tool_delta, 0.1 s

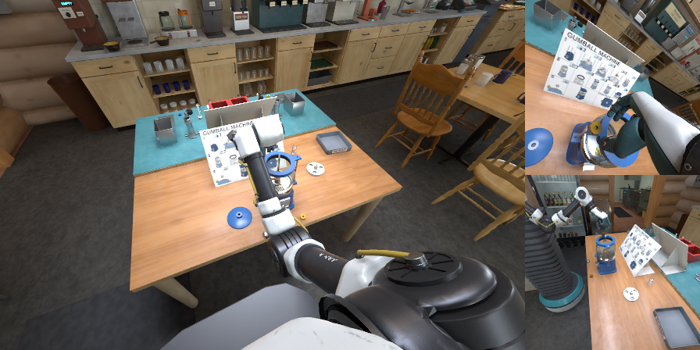R -3 513 547, 0 100 0, -5 0 100, 37, tips 15 21 124, 24 73 125, 6 73 125, -10 40 66, -22 40 59. Base. Head -25 48. Camera 839, 0 74 67, 100 0 0

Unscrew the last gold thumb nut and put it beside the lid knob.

R510501518500500500500t500500500i500500500l500500499 B500500500 E501500
